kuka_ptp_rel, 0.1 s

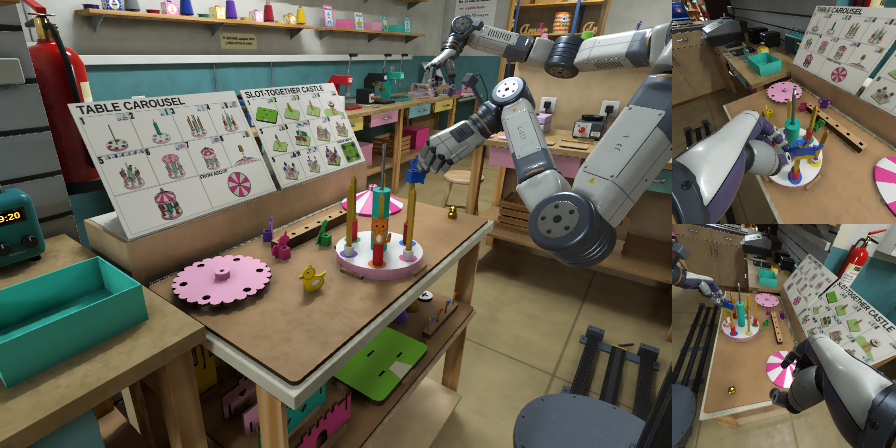R joints 80 29 -59 53 106 -87 -30, 652 -161 363, -33 20 -92, 51 86 1, 21, tips 15 22 124, 15 72 125, 6 43 74, -10 41 66, -21 39 59. L joints 16 29 -32 131 -12 -110 112, 497 232 231, 53 -18 -83, -31 -95 1, 0, tips 15 -42 124, 17 -55 125, 6 -45 63, -10 -43 55, -22 -42 50. Torso joints 806. Base. Camera 103 1052 471, 57 -72 -39, -78 -62 0

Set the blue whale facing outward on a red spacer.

R: GRIP(21.1)
L: PTP_REL {A1 -0.33, A2 0.11, A3 0.04, A4 -0.04, A5 -0.08, A6 0.33, A7 0.14}
L: GRIP(0.4)
